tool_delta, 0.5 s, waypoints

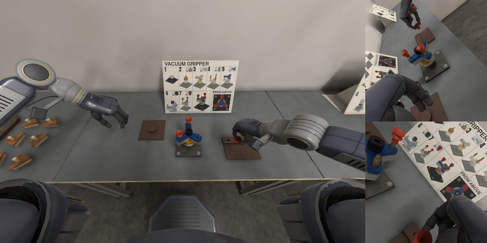R 236 454 259, 1 100 0, -38 0 92, 9, tips 15 31 124, 16 63 125, 6 45 63, -10 42 56, -22 41 51. L -262 383 283, 0 100 0, -100 0 -9, 35, tips 16 -22 125, 24 -72 126, 7 -72 125, -10 -40 66, -21 -39 60. Base. Head 0 52. Camera 584, 0 79 61, 100 0 0

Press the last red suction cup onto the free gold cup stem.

R603553450499500501491t502516494i502484494m500499501r500500500l501500500 L500500500500500500501t500500500i500501500m500500500r500500499l500500500 B500500500
